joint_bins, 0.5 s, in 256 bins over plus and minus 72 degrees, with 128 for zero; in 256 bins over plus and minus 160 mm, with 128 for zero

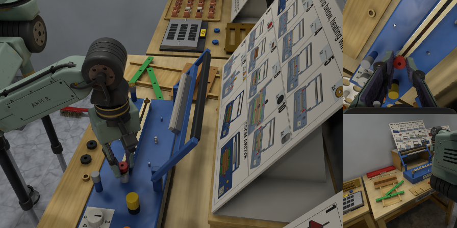R joints 87 85 -65 96 88 -116 -119, 598 -350 115, -2 0 -100, 80 60 -1, 22. Torso joints 608. Base. Camera 793 -821 660, -13 76 -64, 99 14 -4

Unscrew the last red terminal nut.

128 128 128 129 128 128 91 0 128 128 128 128
